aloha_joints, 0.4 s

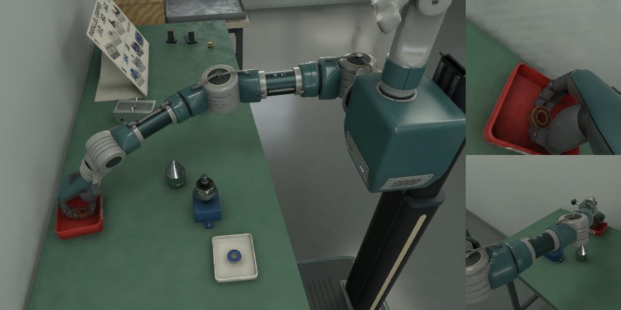R joints 86 10 -101 38 74 -48 38, 794 -59 23, 0 0 -100, 100 0 0, 26, tips 16 26 124, 25 66 125, 7 68 125, -10 42 56, -22 42 51. Torso joints 654. Base. Camera 474 609 821, -9 -72 -69, -99 13 -1
[1.497, 0.169, -1.759, 0.660, 1.292, -0.841, 0.666, 0.27, 0.016, 0.026, 0.124, 0.025, 0.066, 0.125, 0.007, 0.068, 0.125, -0.010, 0.042, 0.056, -0.022, 0.042, 0.051, 0.654, 0.000, 0.000, 0.000]

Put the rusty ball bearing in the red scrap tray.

[1.491, 0.166, -1.757, 0.653, 1.289, -0.836, 0.664, 0.11, 0.021, 0.063, 0.108, 0.021, 0.046, 0.118, 0.005, 0.049, 0.116, -0.010, 0.043, 0.056, -0.021, 0.041, 0.051, 0.654, 0.000, 0.000, 0.000]
